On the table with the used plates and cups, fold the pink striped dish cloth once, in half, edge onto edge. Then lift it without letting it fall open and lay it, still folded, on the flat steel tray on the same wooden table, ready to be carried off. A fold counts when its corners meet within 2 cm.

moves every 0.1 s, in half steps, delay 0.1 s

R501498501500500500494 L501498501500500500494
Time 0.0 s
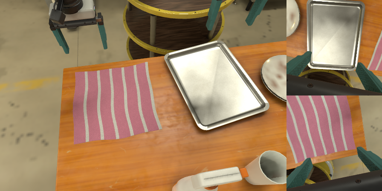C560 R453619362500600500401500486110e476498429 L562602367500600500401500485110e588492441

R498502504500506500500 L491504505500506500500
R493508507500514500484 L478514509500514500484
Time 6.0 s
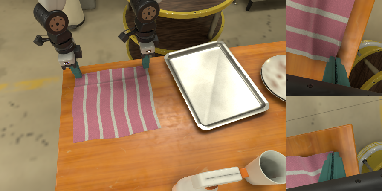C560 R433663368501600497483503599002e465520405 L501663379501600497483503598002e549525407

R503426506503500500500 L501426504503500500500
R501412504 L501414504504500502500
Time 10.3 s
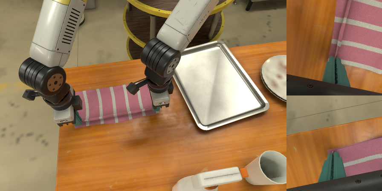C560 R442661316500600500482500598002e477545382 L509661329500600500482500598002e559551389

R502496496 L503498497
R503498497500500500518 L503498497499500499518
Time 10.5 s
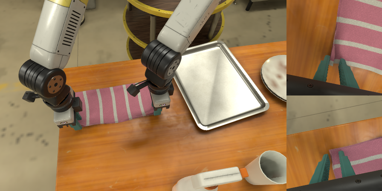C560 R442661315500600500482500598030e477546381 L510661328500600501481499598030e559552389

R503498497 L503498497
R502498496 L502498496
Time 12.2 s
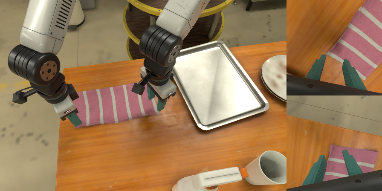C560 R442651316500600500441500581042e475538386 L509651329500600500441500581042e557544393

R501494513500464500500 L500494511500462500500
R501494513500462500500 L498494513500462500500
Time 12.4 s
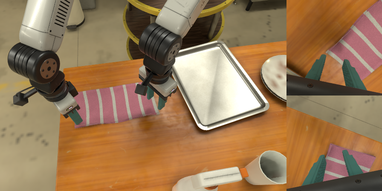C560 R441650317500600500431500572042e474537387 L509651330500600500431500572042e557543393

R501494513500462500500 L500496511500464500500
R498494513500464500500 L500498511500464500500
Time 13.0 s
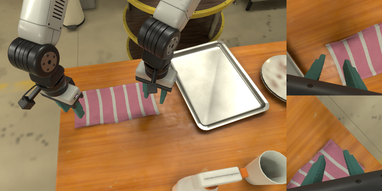C560 R441650321500600500407500537045e471535390 L508650333500600500407500537045e554539396

R501496513500464500503 L498496513500462500503
R499496514500464500500 L500496511500462500500
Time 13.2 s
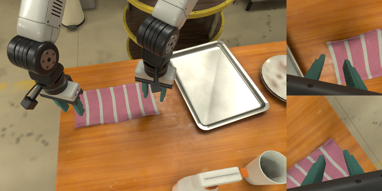C560 R441649322500600500403500524045e469534391 L507649334500600500403500524045e553538397

R501494513500464500500 L500496511500464500500
R501494513499462501500 L498496513500464500500
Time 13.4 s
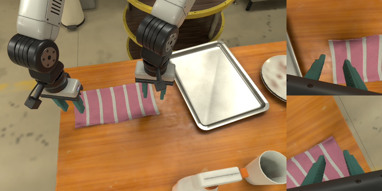C560 R441649323500600500401500510045e468533392 L507649335500600500400500510047e551537398

R501496513499464501500 L500496511500464500500
R500496511500470500500 L497496511500470500500
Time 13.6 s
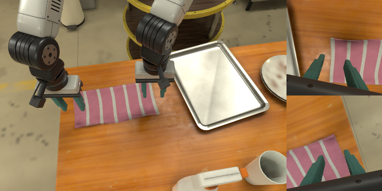C560 R441649324500600499400500496048e467532394 L507649336500600500400500496048e550536399

R500496508500478500500 L500496508500478500500
R500496506500488500500 L500498506500488500500
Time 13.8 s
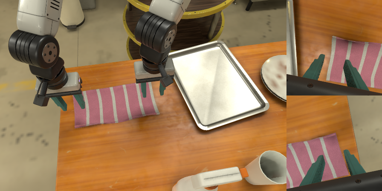C560 R440648325500600499401500485048e466531395 L506649337500600500401500485048e549535400

hold
hold
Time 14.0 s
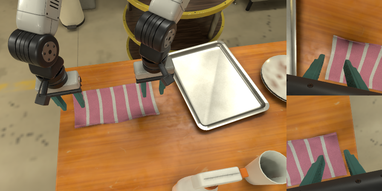C560 R440648325500600500402500482048e466531395 L506649338500600500402500482048e549535400

hold
R501512513500500497500 L497510511498500504500
R501528521502500493500 L492526521497500508500
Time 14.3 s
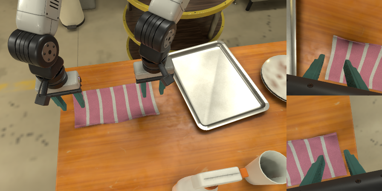C560 R440649325500600499402500482048e466531395 L506649338500600500402500482048e548535400

R498542527502500490500 L488540525498500510500
R498548527502500490500 L488548525500500511500
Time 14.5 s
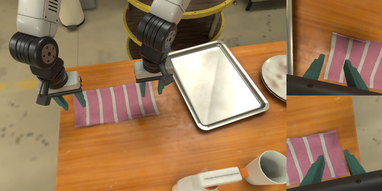C560 R440651327503600500402503482048e464532395 L505652339498600499402497482048e549534401

R501544518502500493500 L494544517498500507500
R502534509 L500536508
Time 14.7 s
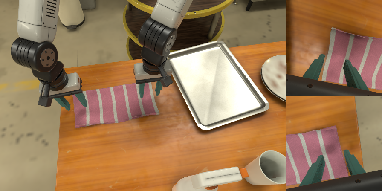C560 R440658331507600501402507482048e461535395 L504658342493600499402493482048e550535400

R500526503 L500528503
R500522503500500500491 L501520501500500503491
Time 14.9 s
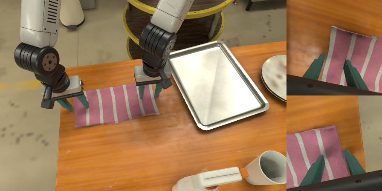C560 R440662331508600501402508482048e459537394 L503662343493600499402493482048e549537399

R506512503 L499510501
R511504503499500499482 L494506500500500503482
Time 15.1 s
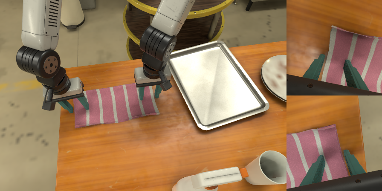C560 R440664331508600502402508482048e459539394 L503663343492600499402492482048e549539398

R514504503500500497500 L490506501
R518504505502500496472 L486506499498500504472
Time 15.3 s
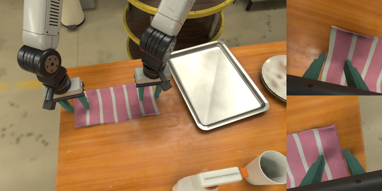C560 R440664331508600501402508482038e459539394 L503663342492600499402492482045e549539398

R518504505 L482506501
R518502505500500494490 L482504501498500504490
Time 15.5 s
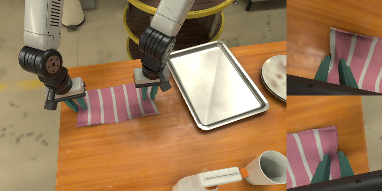C560 R441664331508600501402508482021e459539393 L502664342492600499402492481022e548539398

R518504505 L482506501
R517504503500500497494 L484504501500500506494
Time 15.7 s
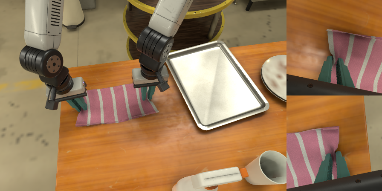C560 R442664331510600501402510482012e459539394 L501664342492600498402492482013e548540398

R518504505501500499494 L484504501500502506494
R513504505 L496504501499500501495
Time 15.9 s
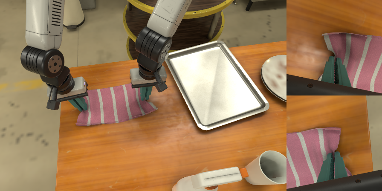C560 R444664331510599502402510482006e459538394 L499664342490599498402490482005e547540398

R510504505 L496504501
R510504505 L496506501
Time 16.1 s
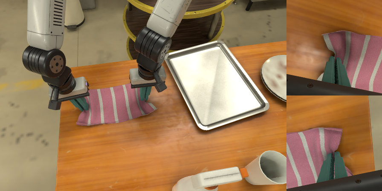C560 R444664332510600502402510482006e460538394 L498664342490599498402490482003e547541398

R511504503500500500490 L496506501
R510502505 L494504503
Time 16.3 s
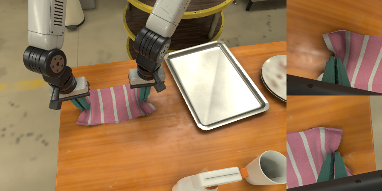C560 R445664332510599502402510483006e460538394 L498664341490599498402490482003e547541398

R507500505 L497502503
R504494504 L500496503
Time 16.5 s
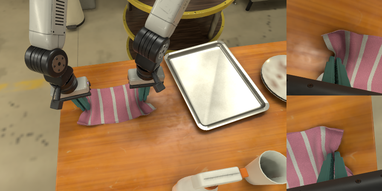C560 R446664332510599502402510483006e460538394 L497664341490599498402490482003e546541398

R503482503500498503500 L504484504500500497500
R499466501498498507500 L504468504502500493500
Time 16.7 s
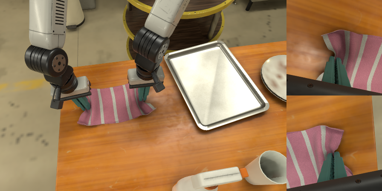C560 R446663332510599502402510482004e461537394 L497663341490599498402490482003e546541398

R496452501497500511500 L507452505502502490500
R494446503497500511500 L508446503503502489500
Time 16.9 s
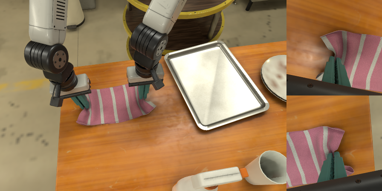C560 R445659332507600501402507482004e462534395 L497659342493600499402493482003e546539399

R497450500498500510500 L508452503502500490500
R496462501500500508500 L506464503500500492500
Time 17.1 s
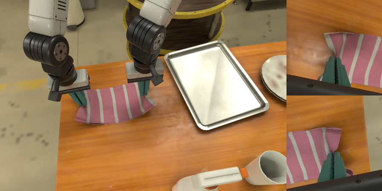C560 R445654332503600500402503482004e465530396 L498654342497600500402497482003e545537401

R499480501 L504480502
L503492503501500499500
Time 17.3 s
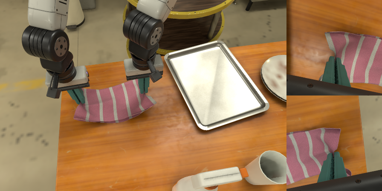C560 R444650332500600500402500482004e467527397 L499650342500600499402499482003e544535402

R501498501
hold
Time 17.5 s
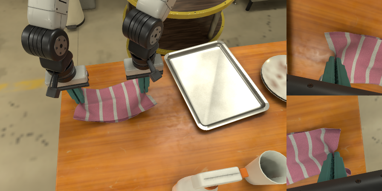C560 R444650332500600500402500482004e467527397 L499650342500600500402500482003e544535402

hold
R512480510499506501500 L514480498500506500500
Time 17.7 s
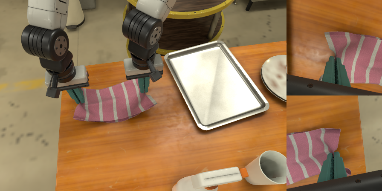C560 R444650332500600500402500482004e467527397 L499650342500600500402500482003e544535402

R527458521499514501500 L528458495500512500500
R543436531500520500500 L547438492500518500500
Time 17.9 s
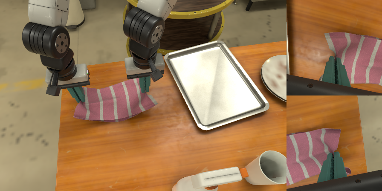C560 R446648333500600500401500485004e468525398 L500648341500600500401500485003e545535402

R554430540500524500500 L558430490500526500500
R563442545500530500500 L560442488500530500500
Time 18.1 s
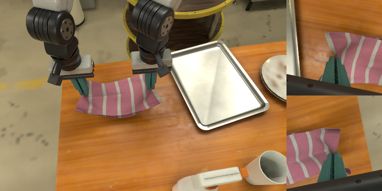C560 R451640336500600499400500493004e471519402 L506641340500600500400500493003e549530403

R569462548503534500500e537456534 L560462488501534499500
R576478550501536499500 L561480487501536499500
